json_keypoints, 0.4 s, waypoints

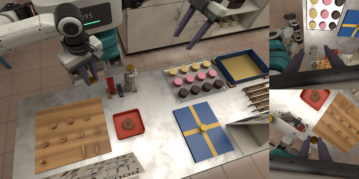R 358 -62 1055, 0 1 -100, 33 -94 -1, 25. L 355 331 1114, 4 -42 -91, 100 9 0, 72. Base. Camera 741 -61 1573, -46 22 -86, 40 92 2
{"right": {"points": [358.1, -62.9, 1174.7, 350.7, -40.9, 1054.8, 365.7, -83.4, 1054.6]}, "left": {"points": [350.5, 381.2, 1223.2, 401.0, 335.1, 1114.3, 309.1, 326.9, 1114.3]}, "base": [0.0, 0.0, 0.000]}

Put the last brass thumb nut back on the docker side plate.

{"right": {"points": [341.2, -31.7, 1198.0, 324.9, -22.8, 1078.1, 356.7, -41.2, 1078.0]}, "left": {"points": [350.5, 381.4, 1222.7, 401.1, 335.2, 1113.9, 309.2, 327.0, 1113.8]}, "base": [-0.1, 0.0, 0.000]}
